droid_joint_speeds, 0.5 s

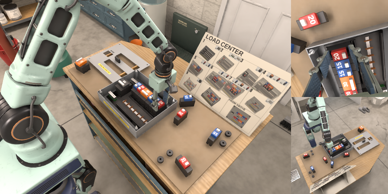R joints -4 38 -13 109 15 35 72, 496 -48 88, 0 1 -100, -100 1 0, 49. Torso joints 426. Base. Camera 80 -432 774, 43 50 -75, 75 -66 -1

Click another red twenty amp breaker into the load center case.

[-0.01, -0.09, -0.04, -0.03, -0.03, 0.13, 0.01, 0.61, 0.000, 0.000, 0.000, 0.000]
